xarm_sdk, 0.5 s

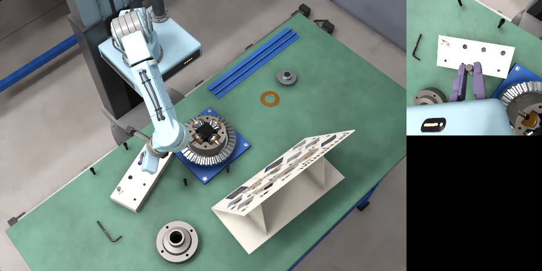R 514 -313 141, -43 -35 -83, -65 76 2, 13. Base. Camera 1176 -578 1453, -39 30 -87, 66 75 -4
arm.set_servo_cartesian([513.7, -312.9, 141.1, 178.6, -33.5, -138.8])
arm.set_gripper_position(153)
base.move(0.0, 0.0, 0.0)

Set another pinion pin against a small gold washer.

arm.set_servo_cartesian([524.9, -283.0, 147.3, 177.0, -18.5, -126.0])
arm.set_gripper_position(101)
base.move(0.0, 0.3, 0.0)
